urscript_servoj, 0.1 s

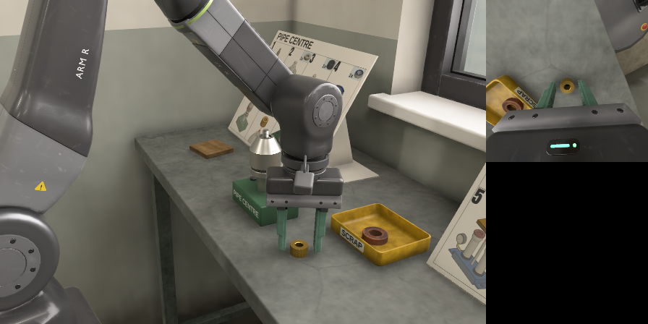R joints 1 32 102 0 46 -52, 468 -71 23, 0 0 -100, -78 63 0, 45. Torso joints 380. Base. Camera 28 -523 425, 54 74 -39, 81 -59 0
servoj([0.0152, 0.5535, 1.7833, 0.0024, 0.8072, -0.9077])
rq_move(152)
set_torso([0.380])
set_base([0.000, 0.000, 0.0000])

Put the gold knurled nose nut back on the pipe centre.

servoj([0.0138, 0.5648, 1.7884, 0.0016, 0.7897, -0.9057])
set_base([0.000, 0.000, -0.0001])
